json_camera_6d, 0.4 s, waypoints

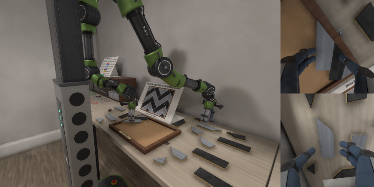R 456 179 890, 0 98 21, -80 13 -58, 60, tips 0 -39 145, 12 39 146, -12 39 146. L -57 180 986, 2 94 33, 8 -33 94, 58, tips 0 39 146, 12 -36 147, -12 -36 146. Base. Camera 1235, -1 -98 -21
{"right": {"position": [0.456, 0.179, 0.890], "rotation": [0.596, 0.170, -0.785, -0.803, 0.128, -0.582], "gripper": 0.060, "thumb": [0.000, -0.039, 0.145], "index": [0.012, 0.039, 0.146], "middle": [-0.012, 0.039, 0.146]}, "left": {"position": [-0.057, 0.180, 0.986], "rotation": [-0.996, -0.006, 0.088, 0.085, -0.335, 0.938], "gripper": 0.058, "thumb": [0.000, 0.039, 0.146], "index": [0.012, -0.036, 0.147], "middle": [-0.012, -0.036, 0.146]}, "base": [0.000, 0.000, 0.000]}

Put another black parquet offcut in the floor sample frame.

{"right": {"position": [0.455, 0.178, 0.889], "rotation": [0.596, 0.170, -0.785, -0.803, 0.128, -0.582], "gripper": 0.061, "thumb": [0.000, -0.038, 0.145], "index": [0.012, 0.039, 0.146], "middle": [-0.012, 0.039, 0.146]}, "left": {"position": [-0.069, 0.161, 1.005], "rotation": [-0.998, 0.031, -0.058, -0.064, -0.218, 0.974], "gripper": 0.060, "thumb": [0.000, 0.039, 0.146], "index": [0.012, -0.038, 0.147], "middle": [-0.012, -0.038, 0.146]}, "base": [0.000, 0.000, 0.001]}
